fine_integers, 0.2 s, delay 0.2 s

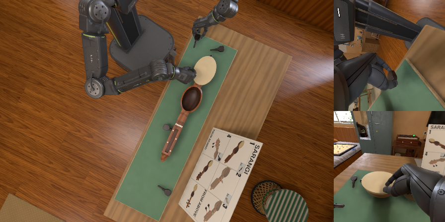R 500 -129 132, 0 62 -79, 100 0 0, 0, tips 13 31 105, 14 46 105, 5 37 62, -8 34 55, -18 33 50. L 414 56 57, 20 -46 -86, 96 28 8, 15, tips 13 -19 104, 13 -58 105, 6 -37 55, -9 -35 49, -18 -34 45. Base. Camera 579 -414 1095, -6 6 -100, 81 59 -1
50028,-12868,13200,-18368,-18390,-6355,0,1291,3136,10465,1381,4648,10519,496,3655,6245,-830,3352,5549,-1775,3278,5014,41448,5601,5689,16195,21038,-3482,1538,1272,-1941,10439,1252,-5788,10537,553,-3690,5534,-855,-3471,4917,-1791,-3421,4469,0,0,0

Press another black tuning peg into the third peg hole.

50027,-12858,13199,-18383,-18397,-6339,27,1305,3129,10424,1379,4664,10522,493,3653,6252,-835,3366,5586,-1748,3280,5049,39364,144,8436,8890,23178,-2299,19,1338,-3240,10118,1434,-4541,10213,553,-3790,5334,-867,-3576,4706,-1791,-3521,4369,1,16,0
